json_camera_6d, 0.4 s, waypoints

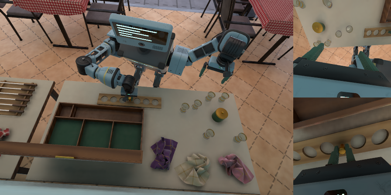R -123 11 1127, -7 50 86, -100 -8 -3, 21. L 350 -106 825, -6 50 86, -94 -32 12, 110. Base. Camera 1022, 6 -50 -86
{"right": {"position": [-0.123, 0.011, 1.127], "rotation": [-0.048, 0.863, -0.504, -0.997, -0.075, -0.033], "gripper": 0.021}, "left": {"position": [0.350, -0.106, 0.825], "rotation": [-0.337, 0.804, -0.490, -0.939, -0.321, 0.119], "gripper": 0.110}, "base": [0.000, 0.000, 0.000]}

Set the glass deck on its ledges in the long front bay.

{"right": {"position": [-0.131, -0.024, 1.045], "rotation": [-0.048, 0.862, -0.504, -0.997, -0.075, -0.033], "gripper": 0.000}, "left": {"position": [0.350, -0.106, 0.825], "rotation": [-0.337, 0.804, -0.490, -0.939, -0.321, 0.119], "gripper": 0.110}, "base": [0.000, 0.000, 0.000]}
